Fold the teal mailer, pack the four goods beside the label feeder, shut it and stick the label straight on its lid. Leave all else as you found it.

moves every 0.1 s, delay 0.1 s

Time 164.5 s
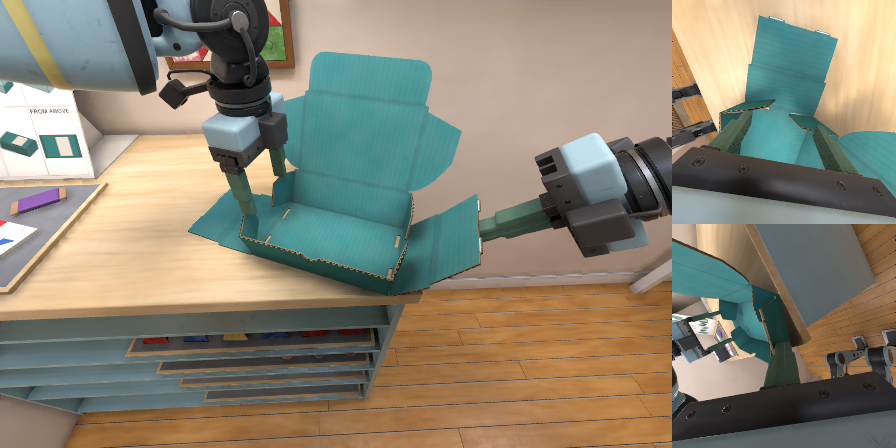C545 R544560306433571523567571477000e638556255 L473565332500600501532499595085e414504281 E497546

L499502498
L499502498499500500496
L499502498
L500503498500500501495
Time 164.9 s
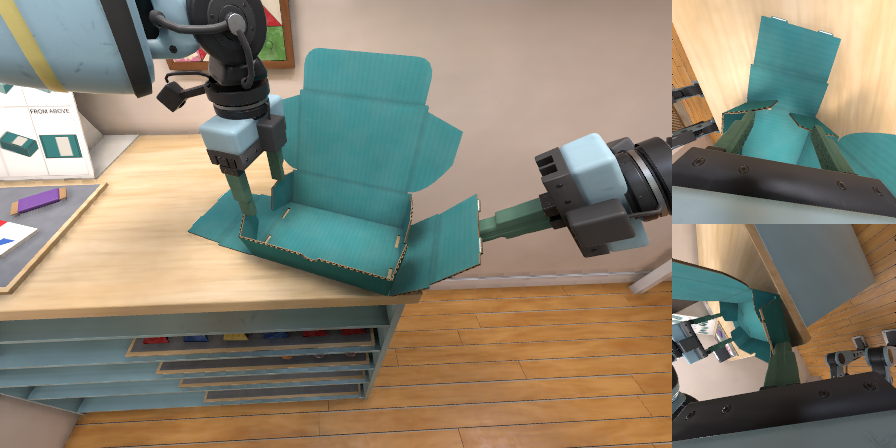C545 R544560306433571523567571477000e638556255 L473565331500600500532500595078e414504281 E497546

hold
L500502499499500500495
L500503499499500500500
L500502500499500500494
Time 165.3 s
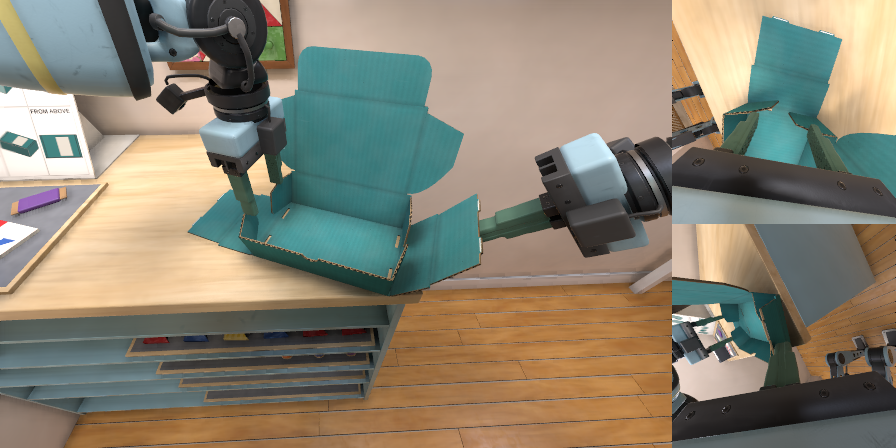C545 R544560306433571523567571477000e638556255 L473566330500600500532500595068e413504281 E497546

L500503500
hold
L500502500500500500495
L500503500
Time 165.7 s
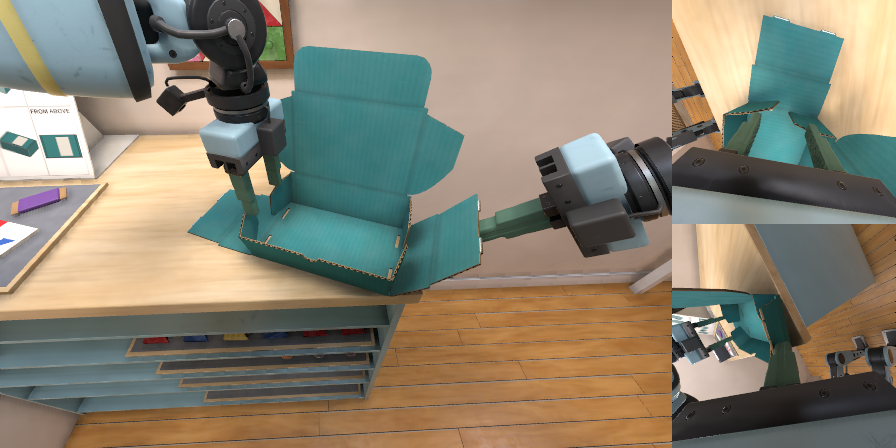C545 R544560306433571523567571477000e638556255 L473566330500600500532500595062e413504281 E497546

hold
hold
L500502501500500501496
hold
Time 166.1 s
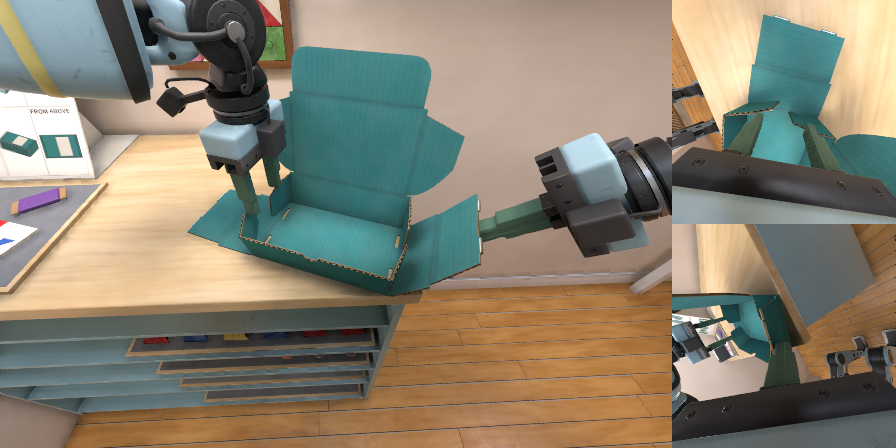C545 R544560306433571523567571477000e638556255 L473566330500600500532500595057e413504281 E497546

L500502500
hold
hold
hold
